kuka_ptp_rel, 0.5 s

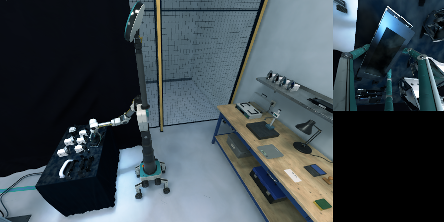R joints 33 14 -21 67 17 -83 24, 679 -291 825, 21 -4 -98, 96 -19 21, 99, tips 0 -69 204, 41 26 207, -42 27 207. Torso joints 515. Base. Camera -38 1108 2209, -14 -79 -59, -98 17 0

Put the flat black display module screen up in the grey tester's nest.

PTP_REL {A1 0.88, A2 0.81, A3 1.77, A4 8.30, A5 0.35, A6 -9.06, A7 0.53}
GRIP(83.8)
